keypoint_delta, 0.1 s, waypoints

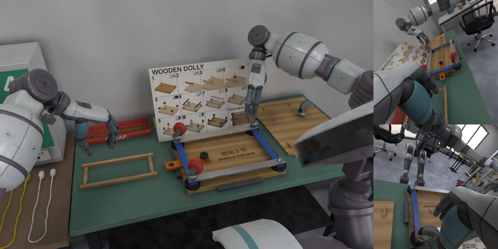R 251 614 1018, 0 100 1, -37 1 -93, 55, tips 21 20 153, 30 96 154, 6 96 154. L -273 557 701, 0 100 0, -83 0 -56, 42, tips 21 -27 153, 29 -90 155, 5 -89 155. Base. Camera 771, -1 57 82, 100 3 0

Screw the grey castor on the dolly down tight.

R500510500498500493503500507t500505500i500495500m500496500 L501501501502499502495500496t500500500i500500499m500500500 B501500500
